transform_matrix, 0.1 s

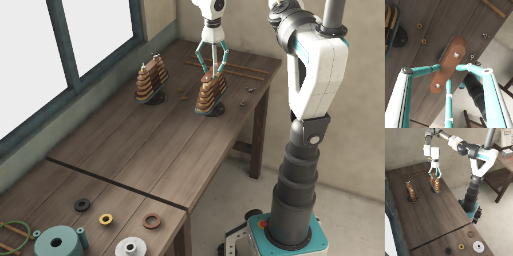R 240 -380 186, -2 -1 -100, -81 58 1, 43, tips 0 -29 200, 23 14 199, -23 14 199. Base. Camera 546 1008 1051, -12 -77 -63, -98 17 -3
matrix: -0.584 -0.811 -0.021 0.240 -0.811 0.584 -0.008 -0.380 0.019 0.013 -1.000 0.186; gripper: 0.043; thumb: 0.000 -0.029 0.200; index: 0.023 0.014 0.199; middle: -0.023 0.014 0.199
base: 0.000 0.000 0.000

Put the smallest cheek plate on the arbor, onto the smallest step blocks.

matrix: -0.584 -0.811 -0.020 0.241 -0.811 0.584 -0.008 -0.380 0.018 0.012 -1.000 0.173; gripper: 0.028; thumb: 0.000 -0.023 0.199; index: 0.022 0.010 0.199; middle: -0.022 0.010 0.199
